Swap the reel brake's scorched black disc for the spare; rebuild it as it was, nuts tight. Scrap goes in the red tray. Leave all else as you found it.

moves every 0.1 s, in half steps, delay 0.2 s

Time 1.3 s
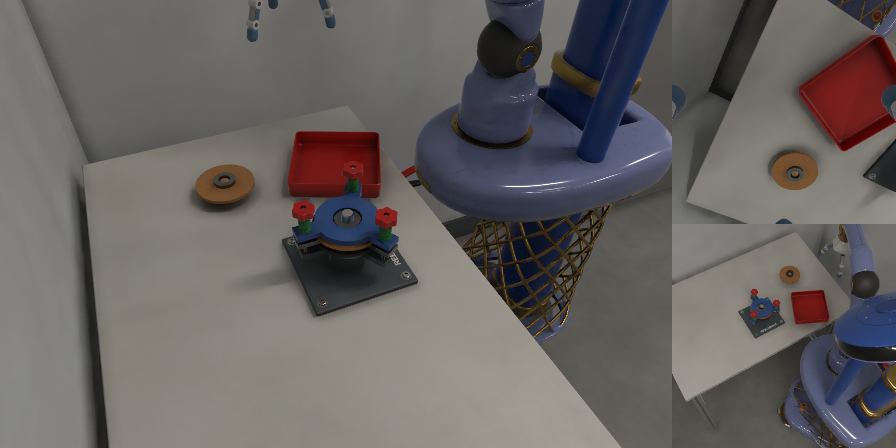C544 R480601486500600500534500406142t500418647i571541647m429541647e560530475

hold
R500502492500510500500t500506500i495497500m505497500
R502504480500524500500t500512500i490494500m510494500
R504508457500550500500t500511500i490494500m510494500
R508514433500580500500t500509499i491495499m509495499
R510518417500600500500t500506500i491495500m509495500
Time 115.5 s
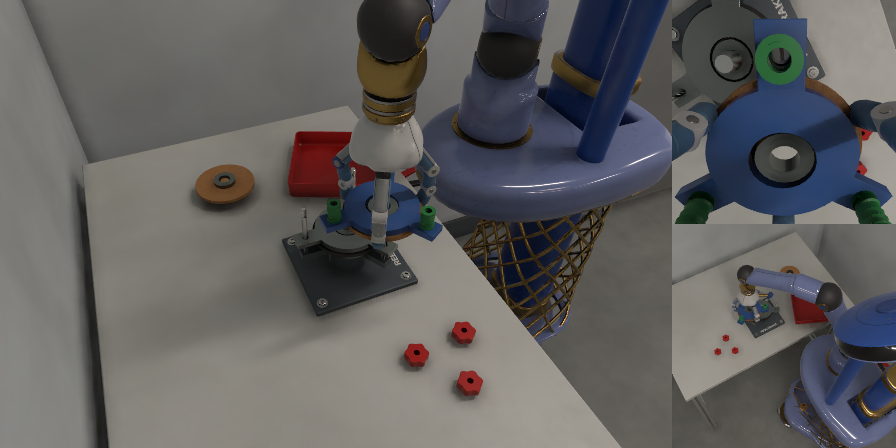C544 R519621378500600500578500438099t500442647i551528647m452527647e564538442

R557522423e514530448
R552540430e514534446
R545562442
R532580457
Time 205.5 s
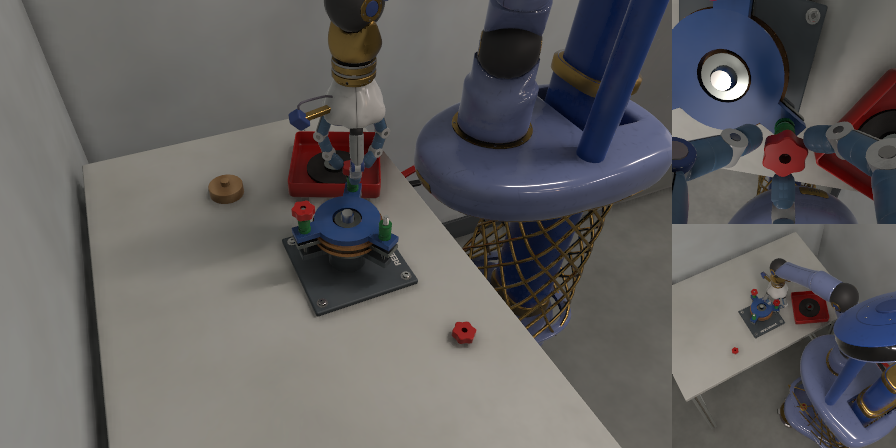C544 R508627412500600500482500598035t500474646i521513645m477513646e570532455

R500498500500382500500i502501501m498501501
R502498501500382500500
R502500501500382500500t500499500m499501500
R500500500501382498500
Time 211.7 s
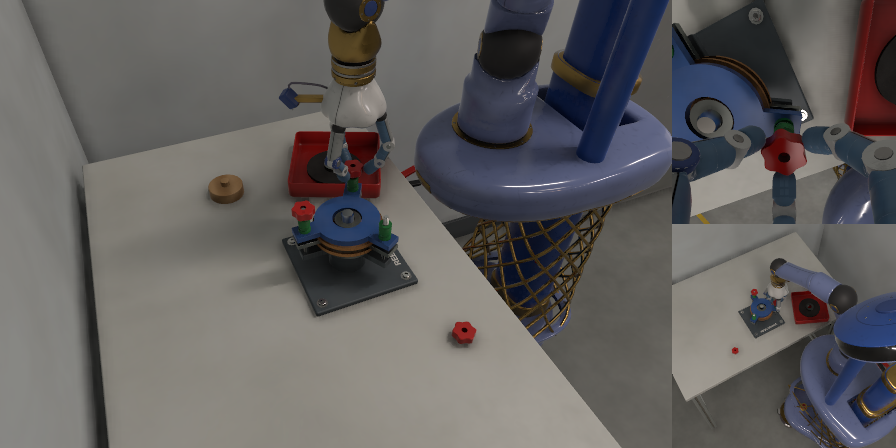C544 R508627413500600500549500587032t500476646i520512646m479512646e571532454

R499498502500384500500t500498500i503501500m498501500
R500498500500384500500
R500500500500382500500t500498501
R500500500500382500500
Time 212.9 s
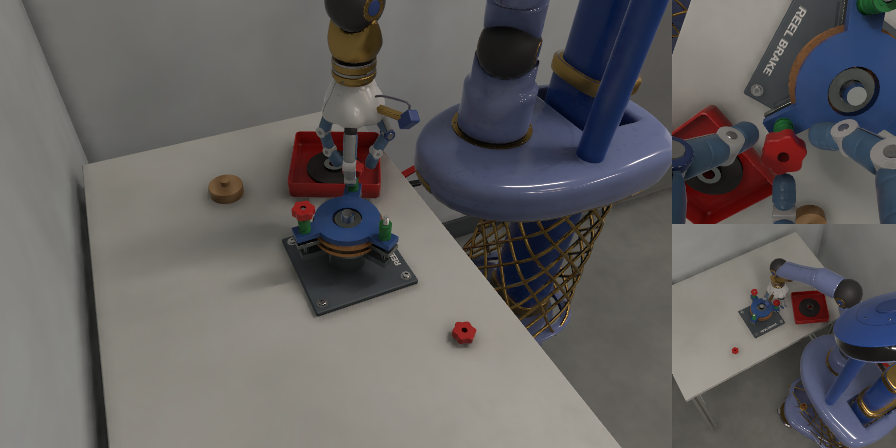C544 R508628412500600500413500451042t500471647i525514646m475514646e566531459

R499498502500382500500
R500498500500382500500
R500500500500382500500
R500500500500382500500
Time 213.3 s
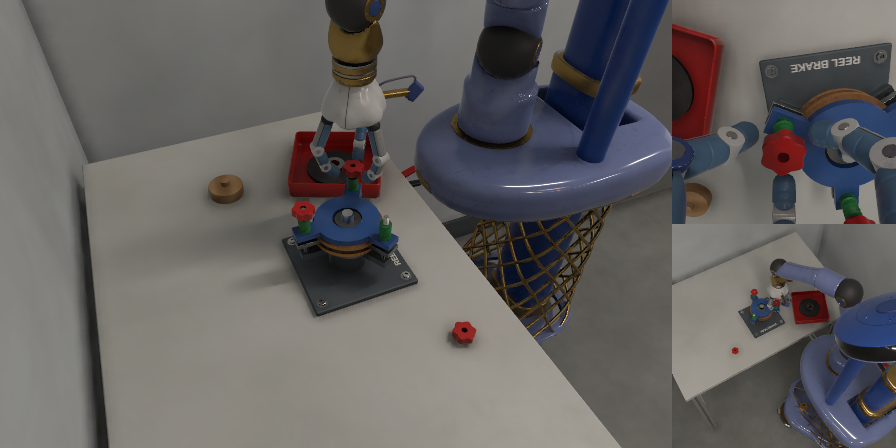C544 R509627412500600500483500401042t500471647i525514647m475514646e566531460

R500500500500382500500
R500500500500384500500
R500500500500384500500
R499498502500384500500t500503500i497498500m502499501
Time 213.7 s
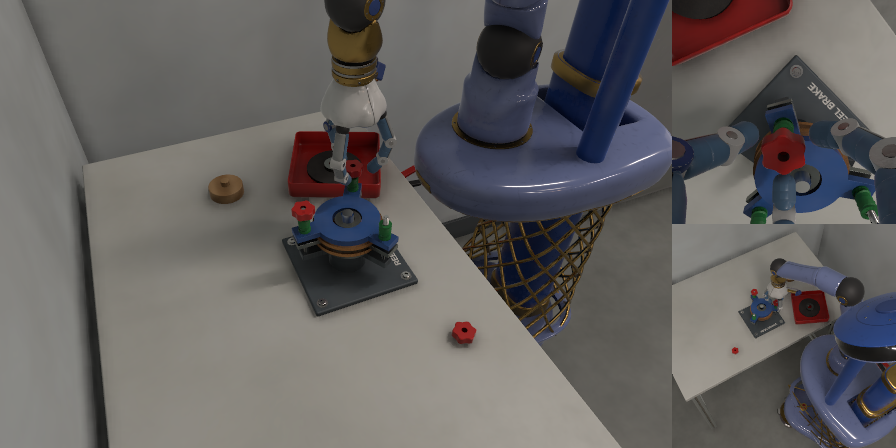C544 R509627412500600500567499425042t500471647i525514647m475514646e565531461

R499498502500394500500t500509500i492495500m506496501
R500500500500412500500t500510500i495497499m509495500
R500500500499448502500t500505500i494497500m505497500
R500500500i497499499m502499499
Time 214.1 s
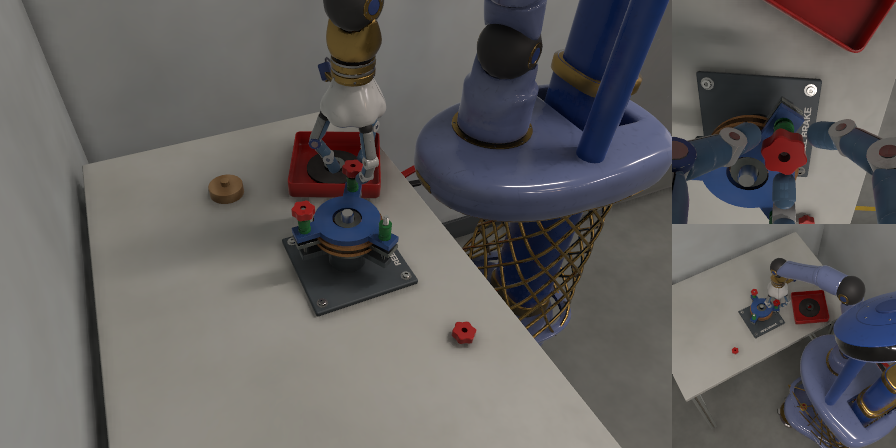C544 R508627413501600500600499501036t500474647i523513647m477513647e564531462

R502500501500498500500t500505497i491495496m508496496
R500500500500506500500t500511495i486492493m515493493
R500500500500538500500t500512495i486491493m516493493
R500500500500574500500t500509496i489493494m513494494
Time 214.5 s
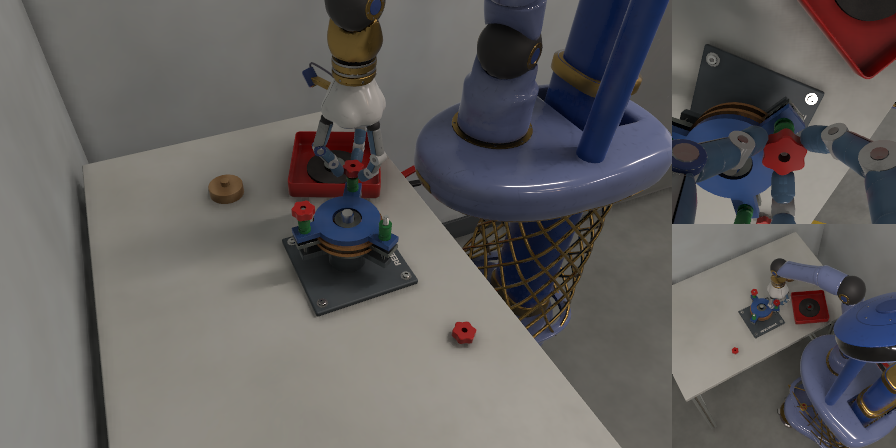C544 R508627413500600500597500524028t500478647i519511647m480511647e564531462

R500500500500598500500i487494494m512493494
R502498501500612500500t500510495i485494493m513492493
R502498501500616500500t500512495i483493492m514491492e507500490
R500498500500616500500i482493492m515491492
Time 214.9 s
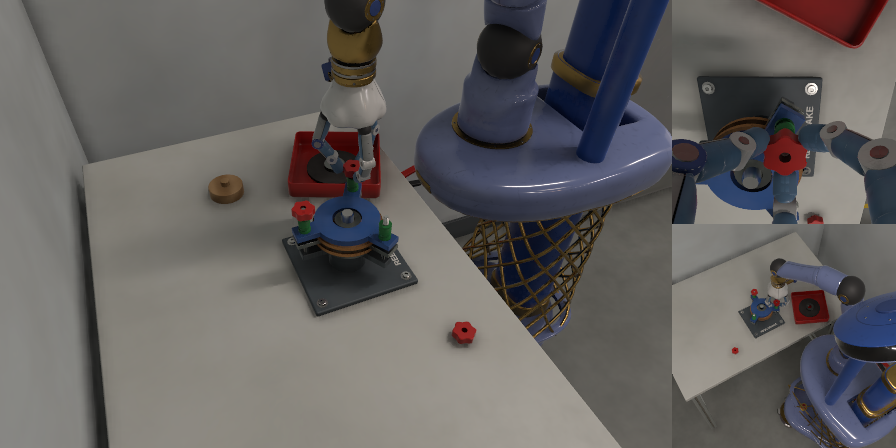C544 R508628413500600500597500476026t500480646i520509646m482511646e564531462

R500498500500618500500
R500498500500618500500t500513494i483493492
R500498500500618500500
R500498500500618500500
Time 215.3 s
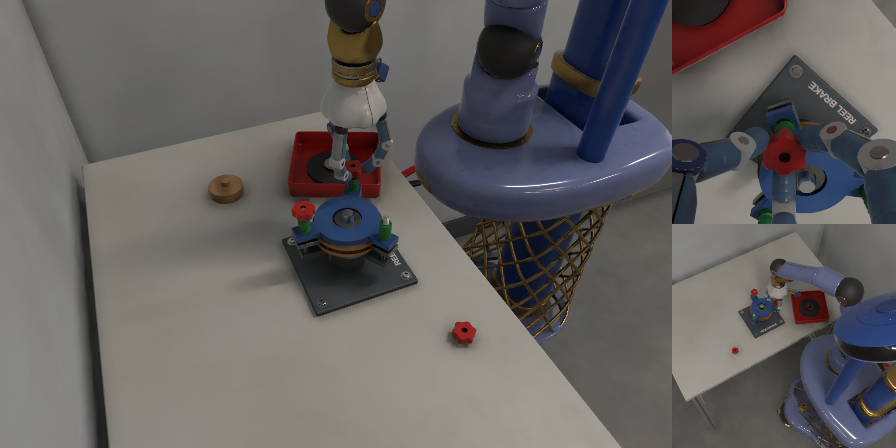C544 R509628413500600500543500410026t500480646i519509646m482510646e565531460

R500498500498618499500
R500498500498618499500
R500498500500618500500
R500500500500618500500
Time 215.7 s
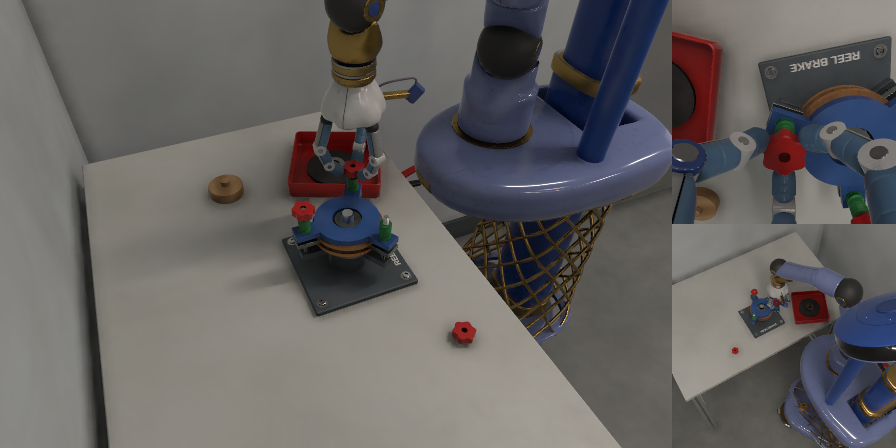C544 R509628413500600500456500410026t500480646i519509646m482510646e566531459

R500498500500618500500
R500498500500618500500e510502488
R501500498500616500500
R500498500500616500500
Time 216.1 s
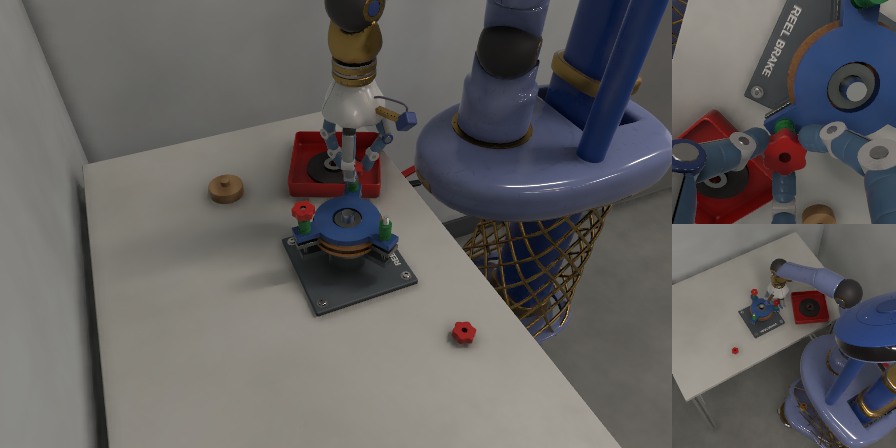C544 R508628413500600500402500478026t500480646i519509646m482511646e567531459

R498498499500618500500
R500500500500618500500
R500498500500618500500
R500498500500618500500
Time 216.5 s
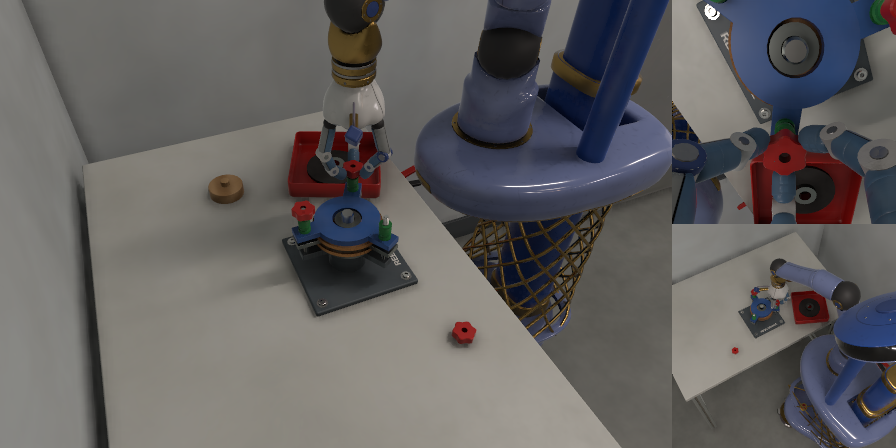C544 R508628412500600500422500562026t500480646i519510646m482510646e568532456

R500500500500618500500
R500498500500616500500t500512495i482494492m515490492
R499498502502604501500
R499498502502588501500
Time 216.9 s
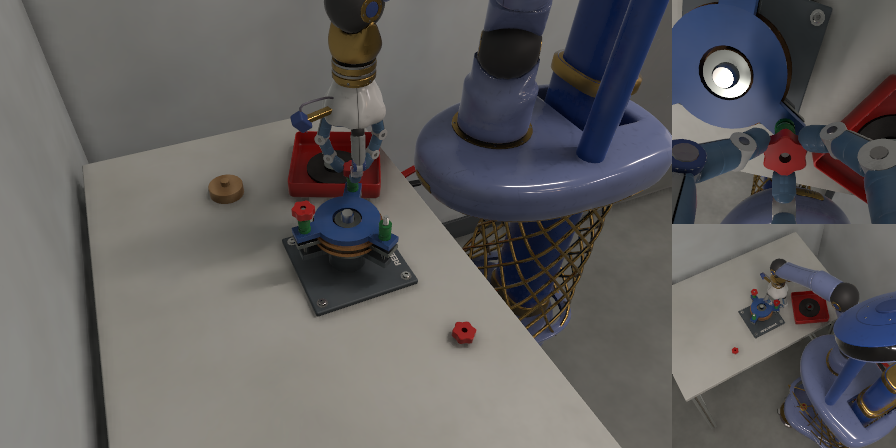C544 R508628413500600500500500600026t500480646i519510646m482511646e569532455

R500498500500552500500
R500498500500518500500
Rt500510495i485494493m514493493
Rt500508497i488495495m512495495
